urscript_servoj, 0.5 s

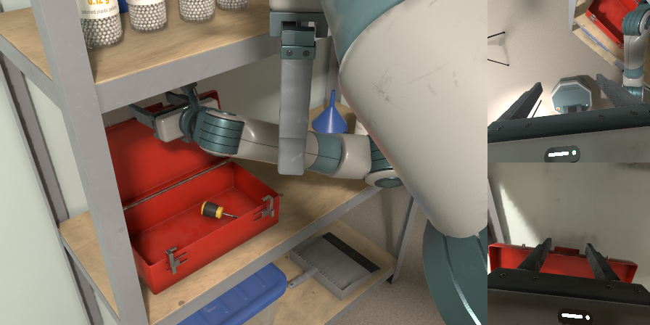R joints 50 21 -27 70 -34 -68 -117, 899 -484 877, 69 -70 -17, -71 -70 0, 80. L joints 107 3 -69 71 100 -115 73, 600 -53 1091, 0 0 -100, 0 -100 0, 128. Torso joints 555. Camera 608 364 1336, 9 -81 -58, -100 -10 -1
servoj([0.8765, 0.3649, -0.4650, 1.2288, -0.5969, -1.1939, -2.0341]) # right
rq_move(95) # right
servoj([1.8600, 0.0458, -1.2056, 1.2381, 1.7379, -2.0132, 1.2827]) # left
rq_move(0) # left
set_torso([0.555])

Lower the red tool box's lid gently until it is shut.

servoj([0.8791, 0.3637, -0.4646, 1.2267, -0.5945, -1.1952, -2.0364]) # right
rq_move(115) # right
